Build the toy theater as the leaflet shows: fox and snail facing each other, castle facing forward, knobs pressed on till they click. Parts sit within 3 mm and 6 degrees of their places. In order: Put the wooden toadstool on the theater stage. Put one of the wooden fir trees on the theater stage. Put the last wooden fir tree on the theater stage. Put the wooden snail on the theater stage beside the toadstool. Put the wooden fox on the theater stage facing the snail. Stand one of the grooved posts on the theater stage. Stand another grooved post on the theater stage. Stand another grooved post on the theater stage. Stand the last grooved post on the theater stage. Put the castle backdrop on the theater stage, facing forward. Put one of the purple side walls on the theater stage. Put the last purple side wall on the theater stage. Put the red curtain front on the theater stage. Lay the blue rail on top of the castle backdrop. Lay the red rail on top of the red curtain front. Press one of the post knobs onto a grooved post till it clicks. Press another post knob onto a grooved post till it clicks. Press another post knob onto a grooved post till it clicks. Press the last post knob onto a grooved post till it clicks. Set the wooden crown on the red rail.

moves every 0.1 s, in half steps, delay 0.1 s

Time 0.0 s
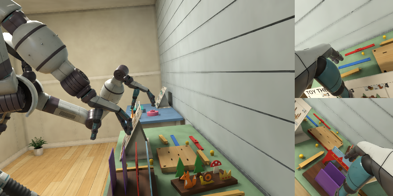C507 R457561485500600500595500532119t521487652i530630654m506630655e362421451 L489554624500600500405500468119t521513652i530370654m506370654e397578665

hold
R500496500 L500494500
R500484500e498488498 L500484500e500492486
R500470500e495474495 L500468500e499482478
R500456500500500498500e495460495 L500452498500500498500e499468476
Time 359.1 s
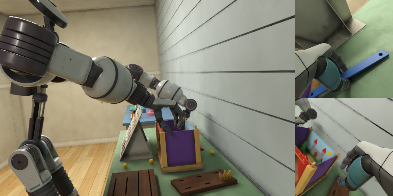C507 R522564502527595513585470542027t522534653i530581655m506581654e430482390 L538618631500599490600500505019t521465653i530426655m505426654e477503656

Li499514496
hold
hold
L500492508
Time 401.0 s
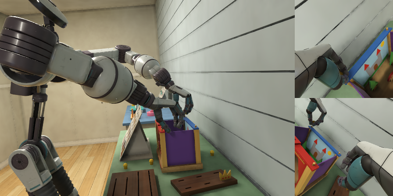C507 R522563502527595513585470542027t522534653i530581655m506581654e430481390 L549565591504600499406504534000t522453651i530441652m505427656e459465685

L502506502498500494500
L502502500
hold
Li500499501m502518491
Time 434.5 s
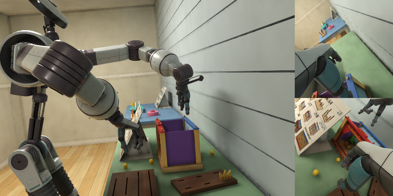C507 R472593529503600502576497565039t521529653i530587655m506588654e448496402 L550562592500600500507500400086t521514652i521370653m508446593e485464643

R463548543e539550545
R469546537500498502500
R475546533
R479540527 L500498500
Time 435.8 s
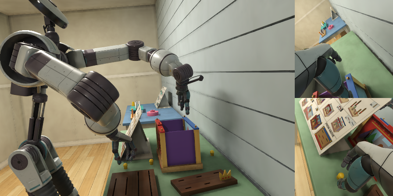C507 R460611544500600500574500567039t521529653i530587655m506588654e459516419 L550562592500600500507500400086t521514652i521370653m508446593e485464643

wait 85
R500506500e504498504
R500512498
R500516498
R500518496
R502516498500500498500
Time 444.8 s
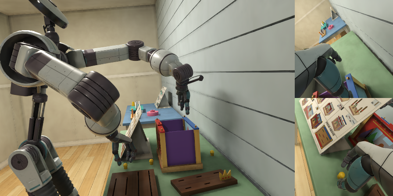C507 R460613544500600500574500567039t521529653i530587655m506588654e459516419 L550562592500600500507500400086t521514652i521370653m508446593e485464643

R502514500
R500512500
R500510500
hold
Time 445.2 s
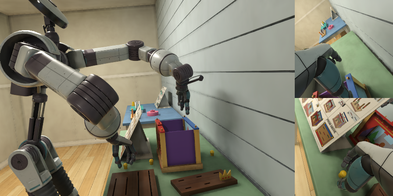C507 R460616544501600500574500567039t521529653i530587655m506588654e458518419 L550562591500600500507500400086t521514652i521370653m508446593e485464643

hold
R500502500
hold
hold
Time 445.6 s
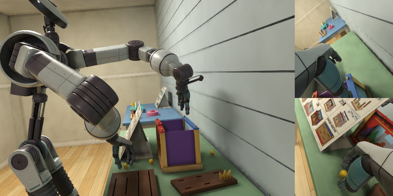C507 R460617544501600500574500567039t521529653i530587655m506588654e458519419 L550562592500600500507500400086t521514652i521370653m508446593e485464643

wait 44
Rt500504500i500497500m500497500
Rt500506500i500495500m500495500
Rt500506500i500495500
Rt500505500i500495500m500495500
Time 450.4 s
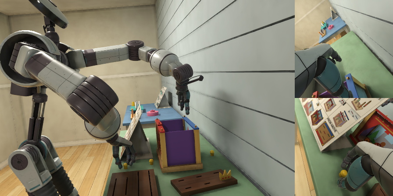C507 R460617544501600500574500567031t522533653i530584655m506584654e458519419 L550562592500600500507500400086t521514652i521370653m508446593e485464643

Rt500504500i500495500m500495500
Rt500504500i500495500m500495500
Rt500504500i500495500m500495500
Rt500504500i500495500m500495500
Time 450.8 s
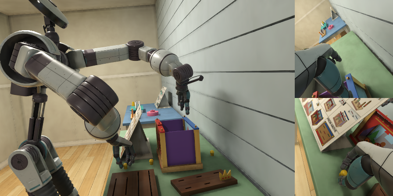C507 R460617544501600500574500567020t522538653i530578655m506579654e458519419 L550562592500600500507500400086t521514652i521370653m508446593e485464643

Rt499504500i500495500m500495500
Rt499500500i500500499m500495500
Rt500502499i500498499m500499500
Rt501507498i499496499m500499499
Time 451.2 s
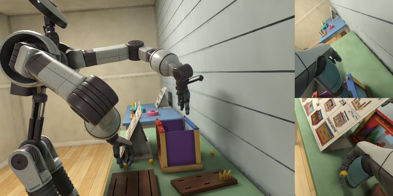C507 R460617544501600500574499567016t521539654i530575654m506574655e458519419 L550562592500600500507500400086t521514652i521370653m508446593e485464643

Rt501510498i499494499
Rt501509498
Rm500498499
R502500500
hold
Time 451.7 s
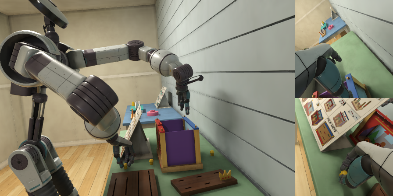C507 R460617544501600500574499567013t522541653i530574655m505575654e458519419 L550562592500600500507500400086t521514652i521370653m508446593e485464643

hold
Rm501497499
Rt500508498i500494498
hold
hold
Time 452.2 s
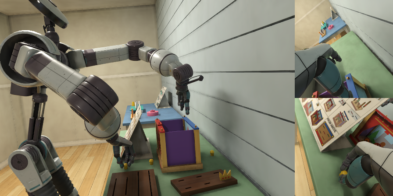C507 R460617544501600500574499567013t522541653i530574655m506574654e458519419 L550562592500600500507500400086t521514652i521370653m508446593e485464643

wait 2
R498502500
hold
Rt501509497
Rt501511497i500494498m500496498
hold
Rt501510497
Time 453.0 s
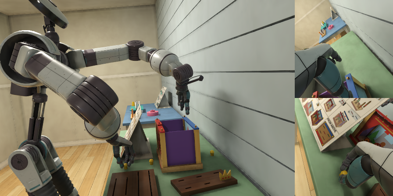C507 R460617544501600500574499567012t521541653i530573654m506574654e458519419 L550562592500600500507500400086t521514652i521370653m508446593e485464643

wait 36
R500500500
R500496498
R500494500
R500492500
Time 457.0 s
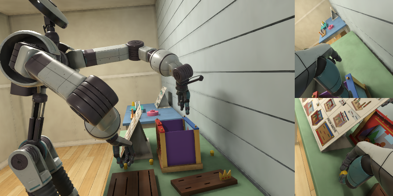C507 R460617543501600500574499567011t522542653i530572654m506574654e458519419 L550562592500600500507500400086t521514652i521370653m508446593e485464643

R500494500
R500494498t500503500i500501501
R500496500t500502500m500495498
hold
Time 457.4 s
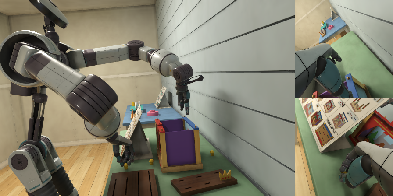C507 R460616543501600500574499567006t523545652i530569653m506575654e458518419 L550562592500600500507500400086t521514652i521370653m508446593e485464643

Rt500502500i500498500m500496499
Rt499501500i500499500
hold
Rt499503500i500499500
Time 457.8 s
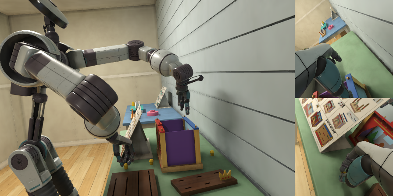C507 R460615543501600500574499567007t523544653i530569654m505574654e458518419 L550562592500600500507500400086t521514652i521370653m508446593e485464643

Rt499503499
hold
Ri500499500m501495499
hold
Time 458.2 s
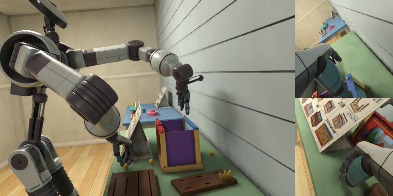C507 R460615543501600500574500567006t523544653i530568654m505574654e458518419 L550562592500600500507500400086t521514652i521370653m508446593e485464643

hold
hold
hold
hold
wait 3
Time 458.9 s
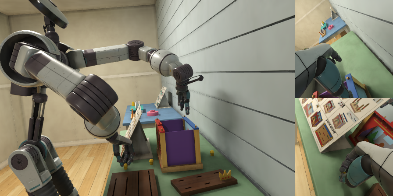C507 R460615543501600500574500567006t523544653i530568654m506573655e458518419 L550562592500600500507500400086t521514652i521370653m508446593e485464643

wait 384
R498498498502500496500e498500500
R496498498502500492500
R494500498504500490500
R494502498504500490500
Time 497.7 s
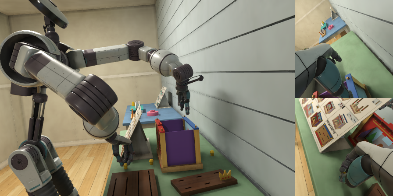C507 R460615543504600501574496567006t523544653i530568654m506573655e458518418 L550562592500600500507500400086t521514652i521370653m508446593e485464643

R496502498504500490500t498504499i500499499
R496500498504500488500m500496498
R496500498504500488500
R496500498504500490500
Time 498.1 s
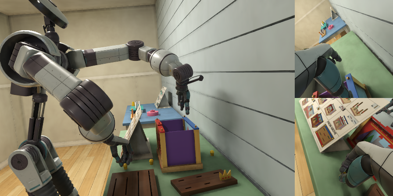C507 R459615543512599504573489567006t522544653i530567653m506573655e454521417 L550562592500600500507500400086t521514652i521370653m508446593e485464643

R498502498t499503500
R500502500502500498500
R500504500
hold
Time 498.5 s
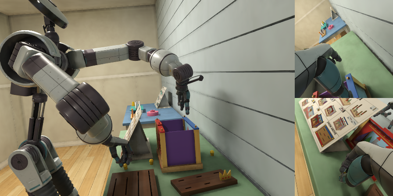C507 R459615543515599505573485567006t522544654i530567653m506573655e452523415 L550562591500600500507500400086t521514652i521370653m508446593e485464643

R500500500t500504499
hold
hold
Rt500505499i500499501m500495498
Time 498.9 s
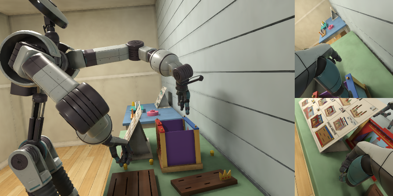C507 R459615543515599505573485567005t522545654i530567653m506573655e451523415 L550562592500600500507500400086t521514652i521370653m508446593e485464643

hold
hold
Rt499503499m501495498
hold
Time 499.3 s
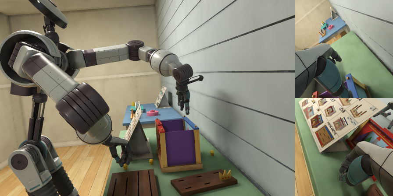C507 R459615543515599505573485567004t522545654i530566654m505572655e451523415 L550562592500600500507500400086t521514652i521370653m508446593e485464643

hold
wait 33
Rt500504499m500495498
hold
hold
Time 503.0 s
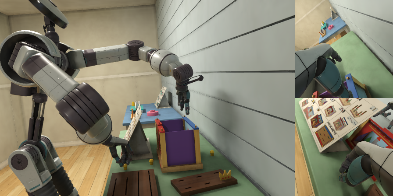C507 R459615543515599505573485567004t522545654i530566654m506572655e451523415 L550562592500600500507500400086t521514652i521370653m508446593e485464643

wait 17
Rt500502499m500497499
Rt500501500m500499500
Rt500499500i500501500m500501500
Rt500499500
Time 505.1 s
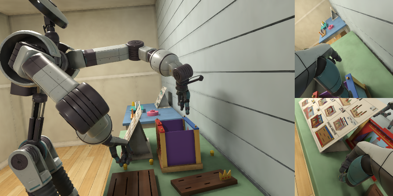C507 R459615543515599505573485567004t522544654i530566654m506572655e451523415 L550562592500600500507500400086t521514652i521370653m508446593e485464643

Rt500498500i500502500m500502500
Ri500502500m500502500
Rt500495500i500505500m500505500
Rt500493500i500511501m500508500
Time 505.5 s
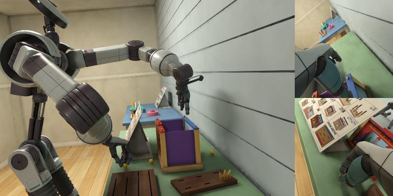C507 R459615543515599505573485567009t522542654i530568654m506575655e451523415 L550562592500600500507500400086t521514652i521370653m508446593e485464643

Rt499491500i500514501m500510500
Rt499490500i500514501m500510500
Rt500492500i500510500
Rm500503500
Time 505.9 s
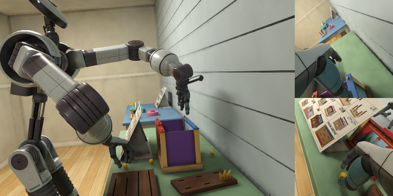C507 R459615543515599505573485567033t521532654i530584655m506586655e451523415 L550562592500600500507500400086t521514652i521370653m508446593e485464643

hold
Rm500499500
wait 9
R500502500498500504500
R502502500496500508500
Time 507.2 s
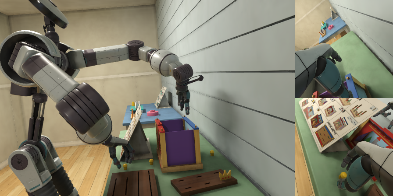C507 R459615543515599505573485567038t522529654i530587655m506587655e451523415 L550562592500600500507500400086t521514652i521370653m508446593e485464643

R506502498496500510500
R508502498496500512500
R506502498496500512500
R506502500496500512500
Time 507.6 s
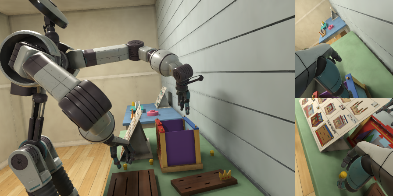C507 R460616542509600503574492567038t522529654i530587655m506587655e454521416 L550562592500600500507500400086t521514652i521370653m508446593e485464643

R504500498496500510500
R504500498496500508500
hold
hold
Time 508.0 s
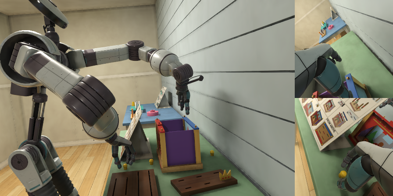C507 R460616542502600500574499567038t522529654i530587655m506587655e456518417 L550562592500600500507500400086t521514652i521370653m508446593e485464643

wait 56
R500504500
R500508502
R500510502
R502508502
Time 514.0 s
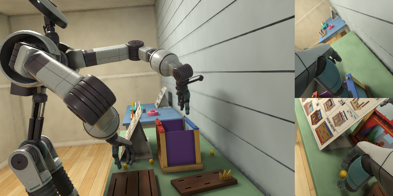C507 R460617542501600500574499567038t522529654i530587655m506587655e457519418 L550562592500600500507500400086t521514652i521370653m508446593e485464643

R502508500500500502500
R502506500
hold
R502502500
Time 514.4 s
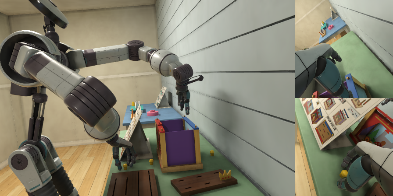C507 R460618542500600500574500567038t522529654i530587655m506587655e457519418 L550562592500600500507500400086t521514652i521370653m508446593e485464643

hold
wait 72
Rt500503500i500498500m500498500
Rt500506500i500494500m500495500
Rt500506500m500495500
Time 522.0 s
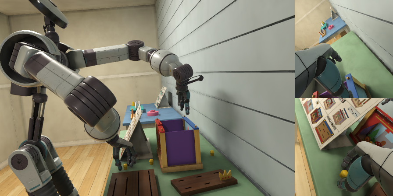C507 R461619542500600500574500567037t522529654i530587655m506587655e457519418 L550562592500600500507500400086t521514652i521370653m508446593e485464643

Rt500506500i500494500m500494500
Rt500505500i500494500m500494500
Rt500505500i500494500m500494500
Rt499505500i500494500m500494500
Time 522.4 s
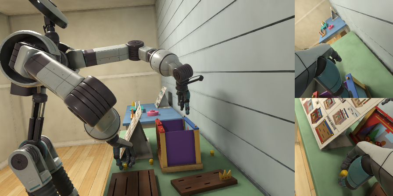C507 R461619542500600500574500567023t522536654i530579655m506579655e457519418 L550562592500600500507500400086t521514652i521370653m508446593e485464643

Rt499505500i500494500m500494500
Rt500501500i500494500m500497500
Ri500493499m500500499
Rt500503499i500498499m500498499
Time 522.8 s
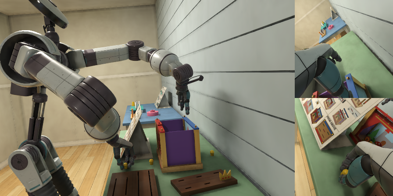C507 R461619542500600500574500567012t521541654i530572655m506573655e457519418 L550562592500600500507500400086t521514652i521370653m508446593e485464643

Rt500508498i500498499m500497499
Rt500506499
Rt500504499
Ri500498499
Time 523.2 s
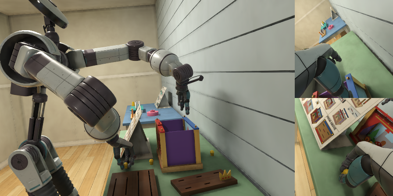C507 R461619542500600500574500567008t522543653i530570654m506573655e457519418 L550562592500600500507500400086t521514652i521370653m508446593e485464643

hold
hold
Rt500504499
hold
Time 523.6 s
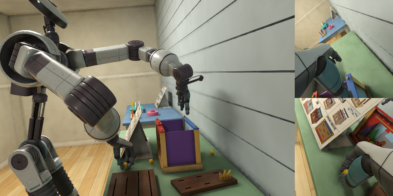C507 R461619542500600500574500567008t522542653i530569654m506573655e457519418 L550562592500600500507500400086t521514652i521370653m508446593e485464643

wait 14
Rt499504499m500496498
hold
hold
hold
hold
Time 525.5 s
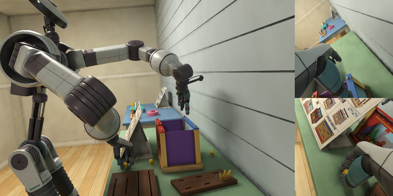C507 R461619542500600500574500567008t522542653i530569654m505572654e457519418 L550562592500600500507500400086t521514652i521370653m508446593e485464643

Rm501497499
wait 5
Rt499505499
hold
hold
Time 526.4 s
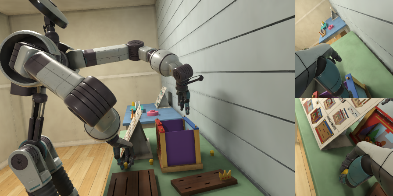C507 R461619542500600500574500567008t521543653i530569654m506573654e457519418 L550562592500600500507500400086t521514652i521370653m508446593e485464643

hold
hold
Rm500496498
Rt500505498
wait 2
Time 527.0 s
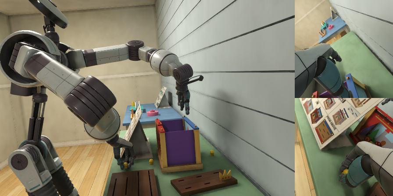C507 R461619542500600500574500567008t522543653i530569654m506572654e457519418 L550562592500600500507500400086t521514652i521370653m508446593e485464643

hold
hold
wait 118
Ri499498499
hold
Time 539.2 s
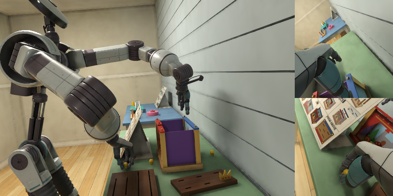C507 R461619542500600500574500567007t522543653i530569654m506572654e457519418 L550562592500600500507500400086t521514652i521370653m508446593e485464643

hold
hold
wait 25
R500490498e504490500
R500480498
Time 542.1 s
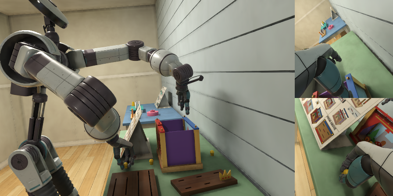C507 R461619542500600500574500567007t522543653i529569653m506572654e457519418 L550562592500600500507500400086t521514652i521370653m508446593e485464643

R502466500
R502460502
R508448504e512468496
R516442506
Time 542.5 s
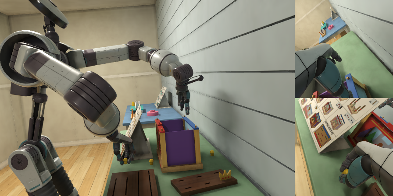C507 R461612542500600500574500567007t522543653i529569653m506572654e457516417 L550562592500600500507500400086t521514652i521370653m508446593e485464643

R528436507500496500500
R540436507e520442500
R550432507500494500500
R552430509
